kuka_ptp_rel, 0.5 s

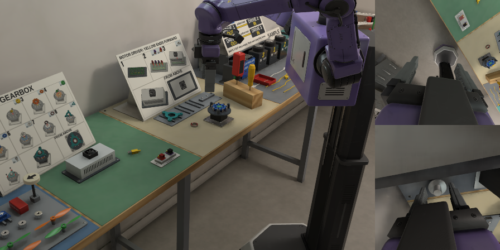R joints 114 64 0 54 -13 -59 105, 395 -702 36, 0 0 -100, -75 66 0, 56. L joints 163 26 19 101 -5 -87 48, 480 251 374, 0 0 -100, 0 -100 0, 94. Torso joints 844. Base. Camera 607 1484 895, -5 -88 -48, -100 4 2

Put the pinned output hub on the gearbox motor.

R: PTP_REL {A1 -0.46, A2 -0.11, A3 0.33, A4 -0.42, A5 0.31, A6 -0.28, A7 -0.05}
R: GRIP(0.0)
